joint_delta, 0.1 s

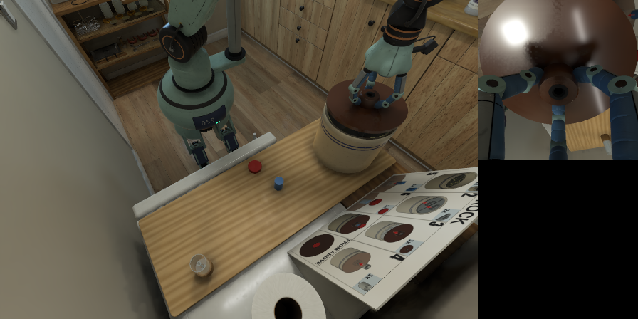R joints -34 29 72 -4 73 80, 474 311 239, 0 0 -100, 71 -71 0, 39, tips 0 -28 146, 24 14 146, -23 14 146. Torso joints 278. Base. Camera 732 -158 647, -52 20 -83, 46 88 -8

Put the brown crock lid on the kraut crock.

R499502511501486501485t500527487i469480481m529483482 B500500500
